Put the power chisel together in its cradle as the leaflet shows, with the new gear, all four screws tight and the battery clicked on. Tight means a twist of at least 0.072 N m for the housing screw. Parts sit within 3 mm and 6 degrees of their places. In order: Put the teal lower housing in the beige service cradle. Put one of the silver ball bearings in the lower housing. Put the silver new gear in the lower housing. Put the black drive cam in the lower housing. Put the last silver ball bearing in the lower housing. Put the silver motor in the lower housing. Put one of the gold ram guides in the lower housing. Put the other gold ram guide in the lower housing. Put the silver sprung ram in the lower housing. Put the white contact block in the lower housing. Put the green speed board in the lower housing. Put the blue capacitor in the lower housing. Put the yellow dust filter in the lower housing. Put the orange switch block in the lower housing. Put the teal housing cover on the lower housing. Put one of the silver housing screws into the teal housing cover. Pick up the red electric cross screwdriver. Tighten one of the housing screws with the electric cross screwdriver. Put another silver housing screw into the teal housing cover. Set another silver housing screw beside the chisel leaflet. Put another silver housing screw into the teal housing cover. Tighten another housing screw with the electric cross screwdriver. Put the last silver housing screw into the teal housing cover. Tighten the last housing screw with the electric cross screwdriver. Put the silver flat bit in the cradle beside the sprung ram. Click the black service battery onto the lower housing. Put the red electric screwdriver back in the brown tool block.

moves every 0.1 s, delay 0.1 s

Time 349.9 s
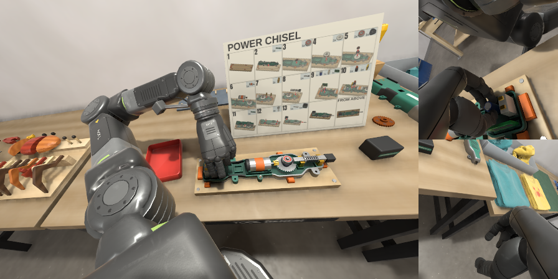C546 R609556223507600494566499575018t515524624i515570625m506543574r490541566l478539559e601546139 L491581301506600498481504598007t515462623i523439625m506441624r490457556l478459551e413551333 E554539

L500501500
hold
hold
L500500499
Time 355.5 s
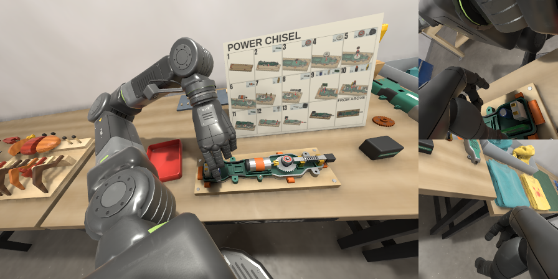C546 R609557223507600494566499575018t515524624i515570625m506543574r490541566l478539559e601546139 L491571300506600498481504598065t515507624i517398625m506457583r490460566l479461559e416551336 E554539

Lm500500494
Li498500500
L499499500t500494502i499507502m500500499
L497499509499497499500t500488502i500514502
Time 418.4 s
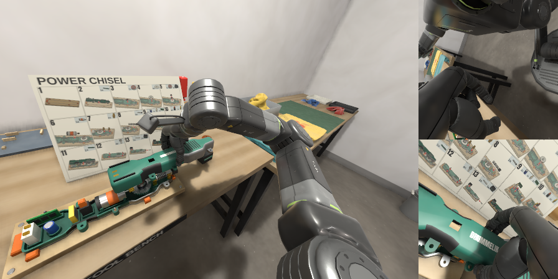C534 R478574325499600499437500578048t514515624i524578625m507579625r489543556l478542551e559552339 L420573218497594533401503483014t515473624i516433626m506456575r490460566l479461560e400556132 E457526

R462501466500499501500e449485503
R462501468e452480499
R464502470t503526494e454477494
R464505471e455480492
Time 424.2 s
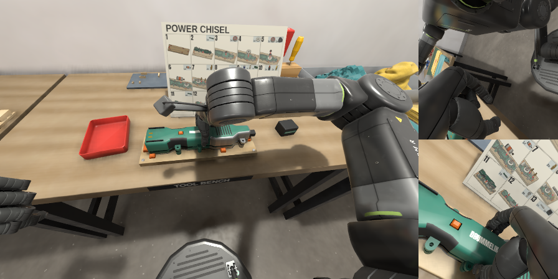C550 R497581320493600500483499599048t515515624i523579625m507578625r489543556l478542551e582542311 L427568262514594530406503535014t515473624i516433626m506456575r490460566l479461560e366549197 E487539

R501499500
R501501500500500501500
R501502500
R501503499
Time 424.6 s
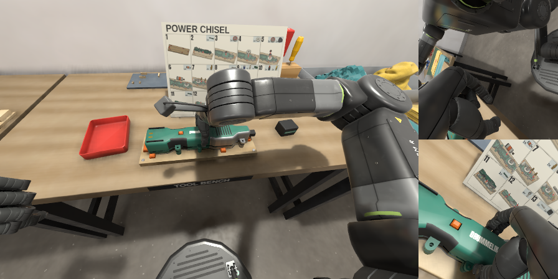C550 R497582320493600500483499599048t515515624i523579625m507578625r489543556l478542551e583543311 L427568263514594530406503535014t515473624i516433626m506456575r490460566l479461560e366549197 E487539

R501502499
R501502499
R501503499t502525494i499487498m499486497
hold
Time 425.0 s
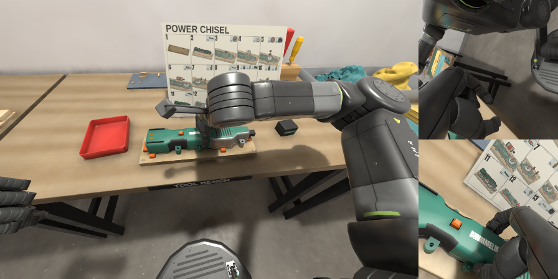C550 R497582320492600500483498599042t515519624i523576625m506576625r489543555l479542551e583544311 L427568263514594530406503535014t515473624i516433626m506456574r490460566l479461560e366550198 E487539

R501503499
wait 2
R501502499t501513498i500494499m500493499
R501501499t501500500i500499500m500499500
R501500499t500499500i500501500m500501500
Rt500499500i500502500m500502500
Rt500499500i500502500m500502500
Rt500498500i500503500m500503500
Rt500490500i500508500m500508500r500498504l500500502
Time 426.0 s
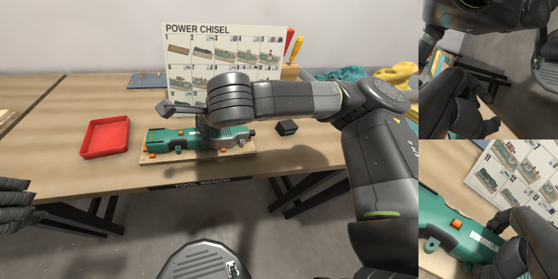C550 R497582320493600500483499599047t515516624i523578625m506578625r489543555l479542551e583543311 L427568263514594530406503535014t515473624i516433626m506456574r490460566l479461560e366549197 E487539

Rt500486500i500509500m500510500l500499503
Rt500486500m500507500r501498507l500498506
R501497499t501491499r501499506l500498506
R502486498t501500500r500499505
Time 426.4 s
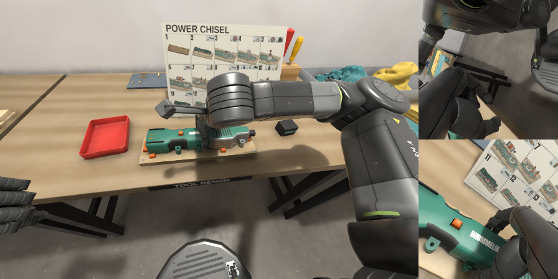C550 R497582320493600500483499599072t515501624i523588625m506588625r490541563l479539557e583543311 L427568263514594530406503535014t515473624i516433626m506456574r490460566l479461560e366550197 E487539

R504474498t500504500i501501500r500500503l500500503
R512466497r500500502
R523465495500499499500l500500501
R534473493500498498500
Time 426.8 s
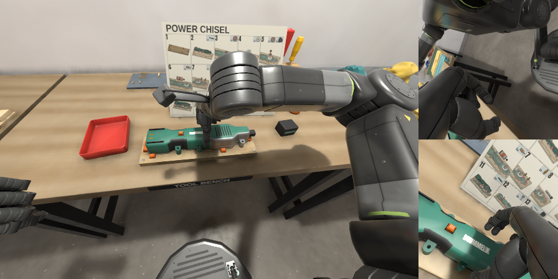C550 R500572319493600500483499599069t515504624i524588625m506588625r490540566l479539559e587537309 L427568262514594530406503535014t515473624i516433626m506456574r490460566l479461560e367549197 E487539

R542482493500498498500
R547486494500498498500
R548487495500497498500
R547488496500497497500
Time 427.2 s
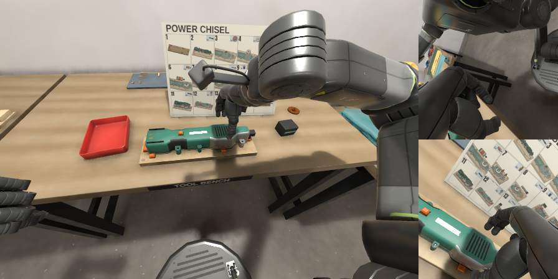C550 R517564317495600500480499598068t515505624i524588625m506588625r490540566l479539559e603537299 L427568263514594530406503535014t515473624i516433626m506456574r490460566l479461560e366550197 E487539

R546488496500498497500
R547487495500498498500
R546486494500498498500
R536489495500498498500
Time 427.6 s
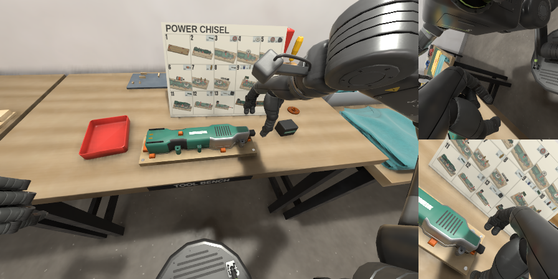C550 R539559315499600501476499597068t515505624i524588625m506588625r490540566l479539559e619540285 L427568263514594530406503535014t515473624i516433626m506456574r490460566l479461560e366550197 E487539

R523493497
R510497500
R503499500
hold
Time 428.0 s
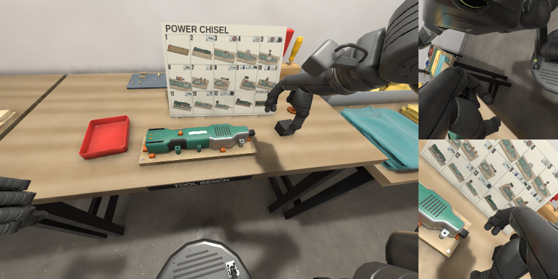C550 R545557315500600500475499597068t515505624i524588625m506588625r490540566l479539559e623542281 L427568263514594530406503535014t515473624i516433626m506456574r490460566l479461560e366550197 E487539

hold
R500499500
hold
B500501498
B501503491
B502505481
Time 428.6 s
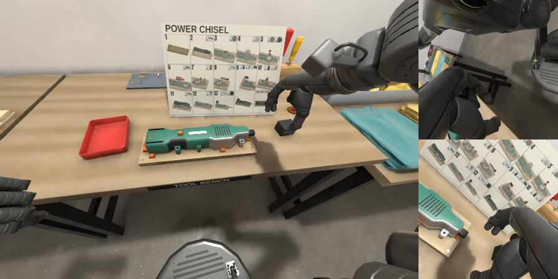C550 R545557315500600500475500597068t515505624i524588625m506588625r490540566l479539559e622541281 L427567263514594530406503535014t515473624i516433626m506456574r490460566l479461560e366550198 E487539

B503508472
B503511463
B504513455
B505515447
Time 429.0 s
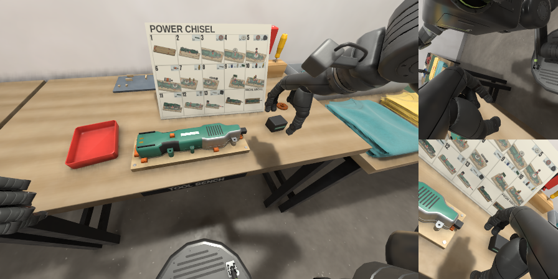C550 R545557315500600500475500597068t515505624i524588625m506588625r490540566l479539559e622541281 L427568263514594530406503535014t515473624i516433626m506456574r490460566l479461560e366550198 E487539

B506517439
B507519433
B507520429
B508522423
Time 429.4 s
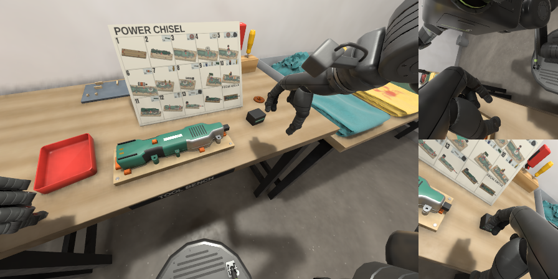C550 R545557315500600500475499597068t515505624i524588625m506588625r490540566l479539559e622541281 L427567263514594530406503535014t515473624i516433626m506456574r490460566l479461560e366550197 E487539

B508522421
B509523417
B509523417
B509524417
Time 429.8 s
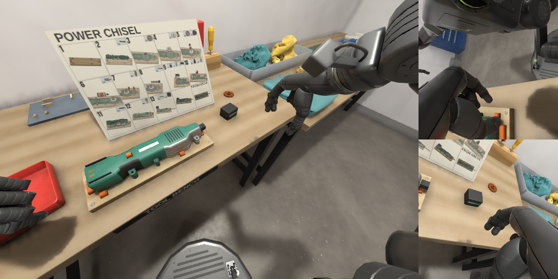C550 R545557315500600501475499597068t515505624i524588625m506588625r490540566l479539559e622542281 L427568263514594530406503535014t515473624i516433626m506456574r490460566l479461560e366550198 E487539

B508523419
B508523420
B508522423
B507521427
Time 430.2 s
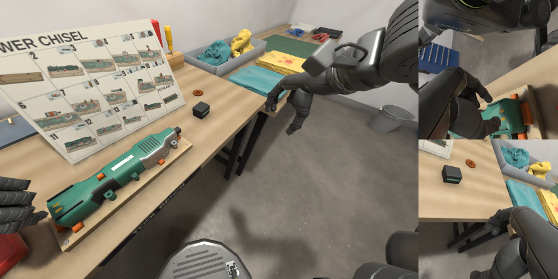C550 R545557315500600501475499597068t515505624i524588625m506588625r490540566l479539559e622542281 L427568263514594530406503535014t515473624i516433626m506456574r490460566l479461560e366550198 E487539

B506519433
B506517439
B506515445
B505513453
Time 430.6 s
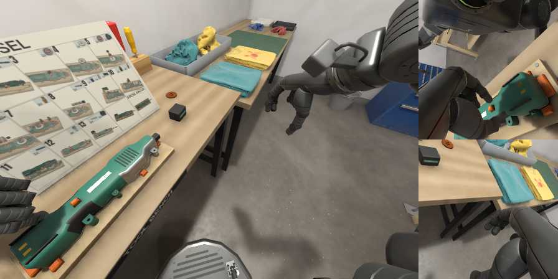C550 R545557315500600501475499597068t515505624i524588625m506588625r490540566l479539559e623542281 L427568263514594530406503535014t515473624i516433626m506456574r490460566l479461560e366550198 E487539

B503511462
B502509471
B502506480
B501503489
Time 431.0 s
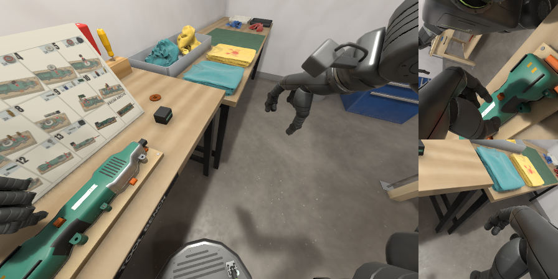C550 R545557315500600501475499597068t515505624i524588625m506588625r490540566l479539559e623542281 L427568263514594530406503535014t515473624i516433626m506456574r490460566l479461560e366550198 E487539

hold
hold
hold
hold
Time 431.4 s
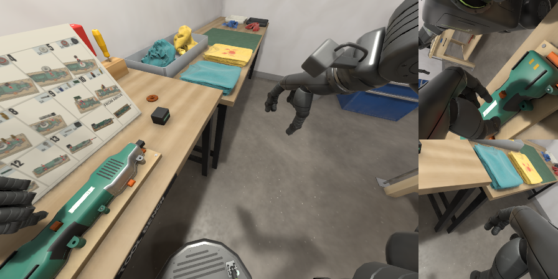C550 R545557315500600500475499597068t515505624i524588625m506588625r490540566l479539559e622541281 L427568263514594530406503535014t515473624i516433626m506456574r490460566l479461560e366550198 E487539

hold
E507499
E528496
E560493
E595488
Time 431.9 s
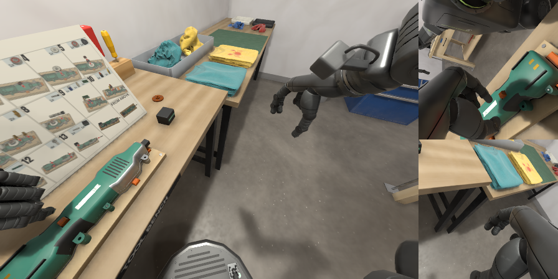C550 R553557310500600500484500599068t515505624i524588625m506588625r490540566l479539559e627542269 L431568269517594528410503544014t515473624i516433626m506456574r490460566l479461560e364550210 E493538

E623485
E640483
E644483
E635484
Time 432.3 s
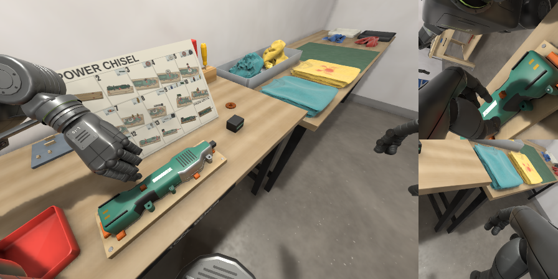C544 R592559263500600500544500590068t515505624i524588625m506588625r490540566l479539559e628544187 L468570301530594513452503588014t515473624i516433626m506456574r490460566l479461560e379552291 E529534

E612486
E578490
hold
hold
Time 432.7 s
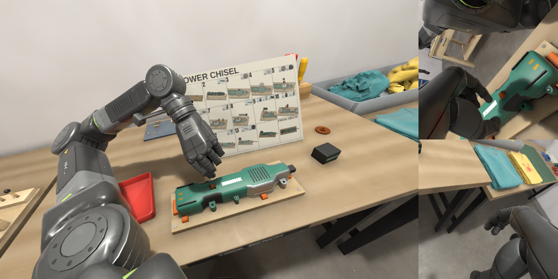C539 R599561232500600500570500571068t515505624i524588625m506588625r490540566l479539559e609546148 L493572307533594503482503598014t515473624i516433626m506456574r490460566l479461560e406554326 E547532

hold
hold
hold
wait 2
L493500502500496501500t500496500i500505500
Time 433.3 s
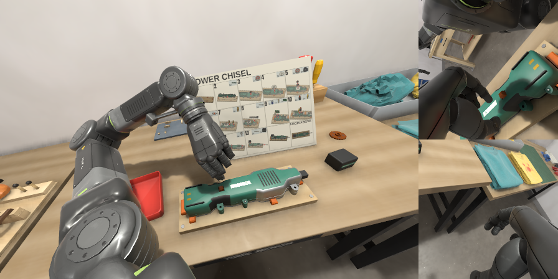C539 R599561230500600500572500569068t515505624i524588625m506588625r490540566l479539559e607546146 L495572307533594502484503599014t515473624i516433626m506456574r490460566l479461560e408554328 E549531

L486501505500491501500
L478501508500486502500t500499500i500502499
L473500510499484503500t501495499i501506498m500500499r500500499l500500499
L472501511499483503500t500499500i499500500m500501500r500501500l500501500
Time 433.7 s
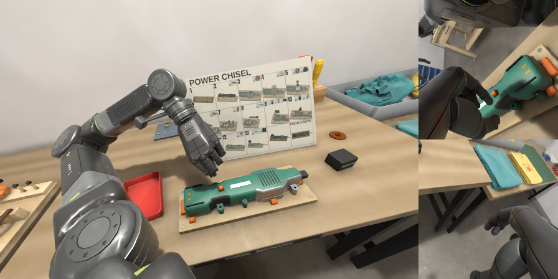C539 R599561230500600500572500569068t515505624i524588625m506588625r490540566l479539559e607546146 L487573310529595507467503594008t515470624i516438625m506456574r490460566l479461559e398553318 E549531

L473502512499482503500t500498500i500502500r500501500l501500500
L474502512500482503500t501494498i501506498m500500498r500500498l500500499
L474502512500482503500t500500501i500499500m500499500r500499500l500499500
L473502512500482503500l500500501
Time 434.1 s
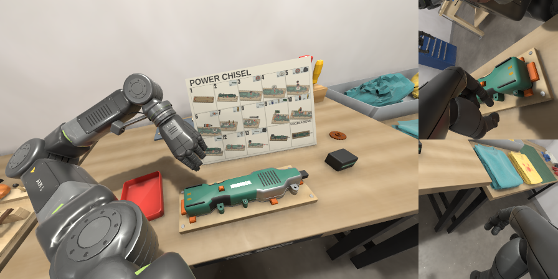C539 R599561230500600500572500569068t515505624i524588625m506588625r490540566l479539559e608546146 L475574315523596513444502583001t516465623i516443624m506456573r490460565l479461559e387551303 E549531

L474503513499482503500m500500501l500500501
L479503514499483503500r500500501e488500475
L484503515499483503500
L489503518498482502500
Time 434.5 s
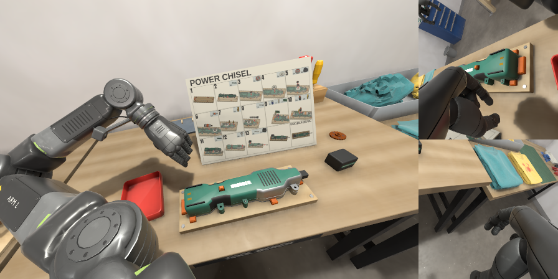C539 R599561230500600501572499569068t515505624i524588625m506588625r490540566l479539559e608546146 L466575321516597517425501566006t515468625i516438625m506456574r490460566l479461560e382550292 E549531

L491504519497482502500
L493504519497483502500
L493505519498482502500
L493506518498482501500
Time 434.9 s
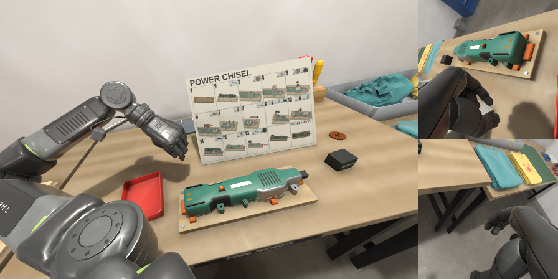C539 R599562230500600500572499569068t515505624i524588625m506588625r490540566l479539559e608546146 L461578330508598515409501541006t515468625i516438625m506456574r490460566l479461560e381548288 E549531

L494506518498482501500
L495504518498483502500
L497504518498483502500
L505504518499482501500
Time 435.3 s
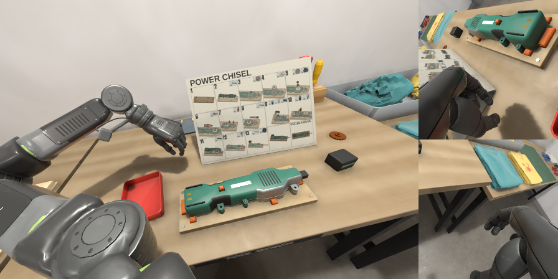C539 R599561230500600500572499569068t515505624i524588625m506588625r490540566l479539559e608546146 L459580336503599514402500520006t515468625i516438625m506456574r490460566l479461560e380545286 E549531

L513505517499483500500
L515505513500487500500
L511504509501491500500
L509502505501495500500
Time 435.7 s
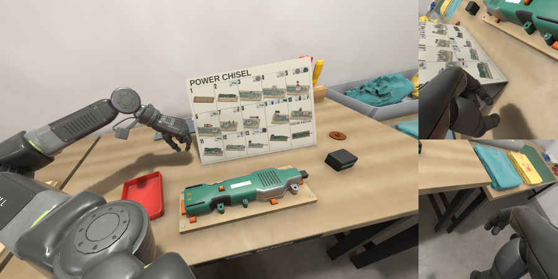C539 R599562230500600500572499569068t515505624i524588625m506588625r490540566l479539559e608546146 L463582342500599513400500500006t515468625i516438625m506456574r490460566l479461560e382543289 E549531

L510500502
L511499501
L511498501
L511498502
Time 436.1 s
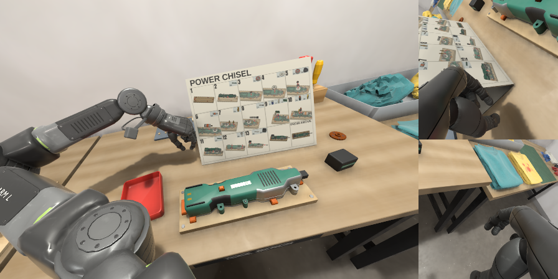C539 R599561230500600500572499569068t515505624i524588625m506588625r490540566l479539559e608546146 L467582343500599513400500499006t515468625i516438625m506456574r490460566l479461560e383542293 E549531

L511499502
L511499502m500500501
L511498502
L510499501
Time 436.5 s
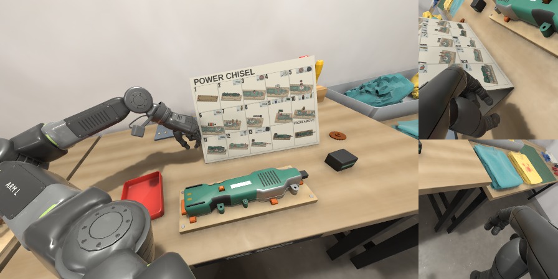C539 R599561230500600500572499569068t515505624i524588625m506588625r490540566l479539559e608546146 L472582344500599513400500499006t515468625i516438625m506457575r490460566l479461560e385543297 E549531

L509499501
L508500500
L508500500
L505500500
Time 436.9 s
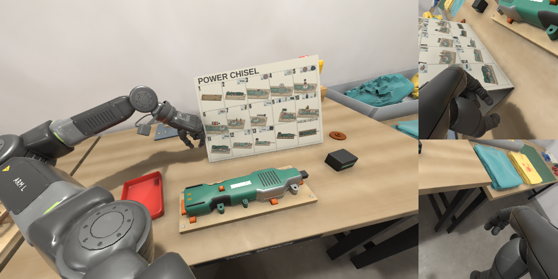C539 R599561230500600500572499569068t515505624i524588625m506588625r490540566l479539559e608546146 L475582344500599513400500499006t515468625i516438625m506456575r490460566l479461560e387543300 E549531

hold
hold
hold
L488498503t500501499i500499500m500500499
L477497508
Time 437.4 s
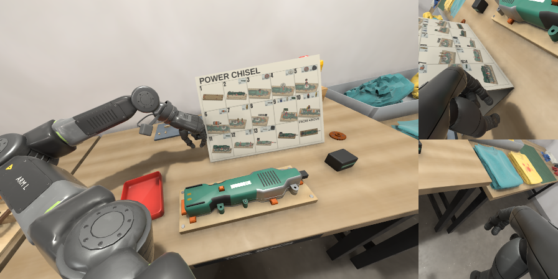C539 R599562230500600500572500569068t515505624i524588625m506588625r490540566l479539559e607546146 L474582345500599513400500499006t515468625i516438625m506456575r490460566l479461560e386543299 E549531

L471494520501500500500t500501500
L473493532502500500500
L477493540503500500500
L481493543504500500500
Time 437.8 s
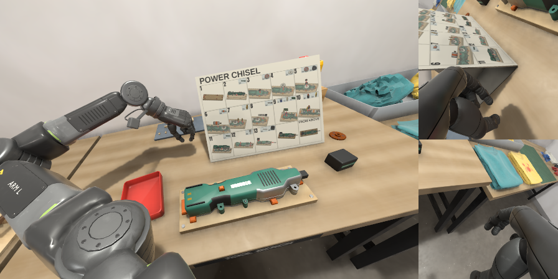C539 R599561230500600501572499569068t515505624i524588625m506588625r490540566l479539559e608546146 L463580357501599516400501499008t515470625i516437625m506456574r490460566l479461560e385544298 E549531

L485494546504499501500
L491495548504498501500
L502498548504496501500
L512500548505494501500
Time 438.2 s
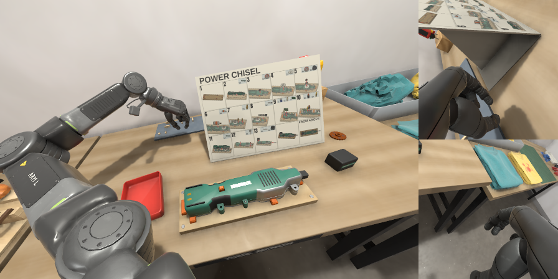C539 R599561230500600500572499569068t515505624i524588625m506588625r490540566l479539559e608546146 L458578376500598521400501496008t515469625i516437625m506456574r490460566l479461560e391546308 E549531

L518502546505493501500
L519502543505493501500
L521501543505493501500
L523500543505494500500
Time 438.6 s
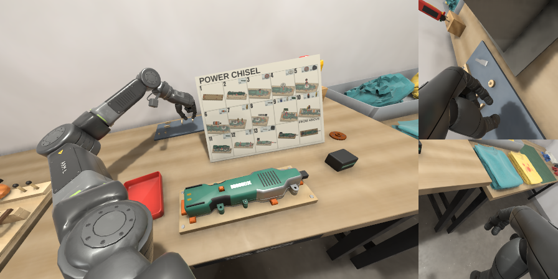C539 R599561230500600500572499569068t515505624i524588625m506588625r490540566l479539559e608546146 L466579398496596527401500486008t515469625i516437625m506456574r490460566l479461560e402552322 E549531

L528502539505495500500
L533503533504496500500
L538504527504498501500
L542505523e539509521
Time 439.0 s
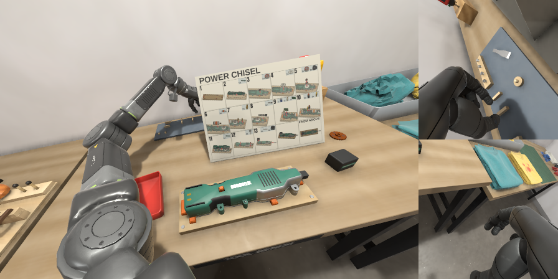C539 R599561230500600500572499569068t515505624i524588625m506588625r490540566l479539559e607546146 L480582412494595531402500482008t515469625i516437625m506456574r490460566l479461560e417559333 E549531

L545507519503500500500
L544507515503500500500
L535506508
L523504503
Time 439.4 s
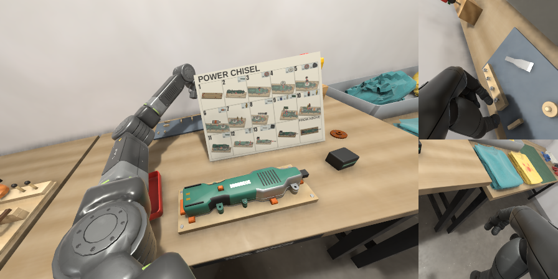C539 R598561229500600500572500570068t515505624i524588625m506588625r490540566l479539559e607545146 L494584417494594532402500482008t515469625i516437625m506456574r490460566l479461560e431560339 E549531

L510501501
hold
L500499499
hold
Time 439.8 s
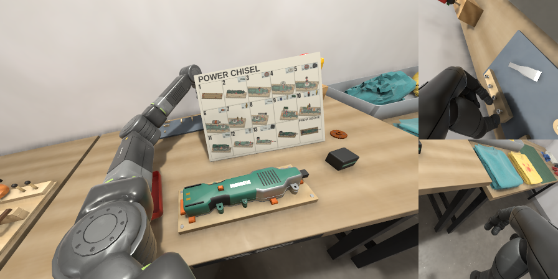C539 R598561229500600500572499570068t515505624i524588625m506588625r490540566l479539559e607545146 L496585418494594533402500482008t515469625i516437625m506456574r490460566l479461560e433561340 E549531

hold
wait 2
L499497498
hold
hold
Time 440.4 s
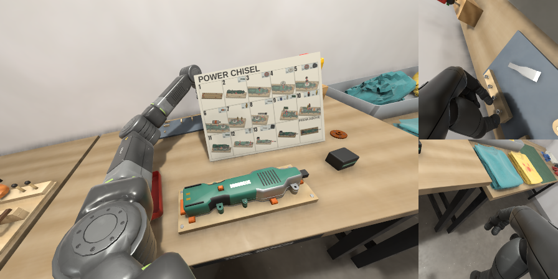C539 R598561229500600500572500570068t515505624i524588625m506588625r490540566l479539559e607545146 L496585417494594533402500482008t515469625i516437625m506456574r490460566l479461560e433561340 E549531

hold
L499503502
L499508504
L499510503
L499507500
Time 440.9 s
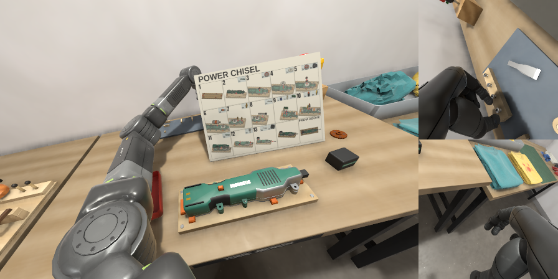C539 R598561229500600500572500570068t515505624i524588625m506588625r490540566l479539559e607545146 L496587419494594533402500482008t515469625i516437625m506456574r490460566l479461560e434562340 E549531

L499504499
L500502499
L500502499
hold
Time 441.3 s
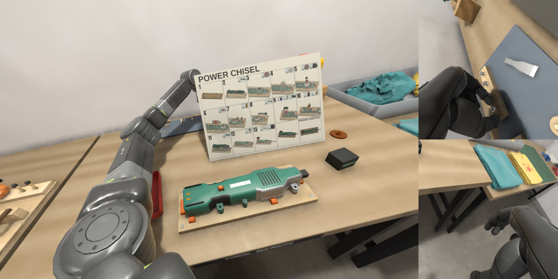C539 R598561230500600500572499570068t515505624i524588625m506588625r490540566l479539559e607545146 L496589419495594533402501482007t515469625i515438625m506456574r490460566l479461560e433562340 E549531

Li500499501
hold
L499502499
L498503500
L498505500i499498501
L498506500
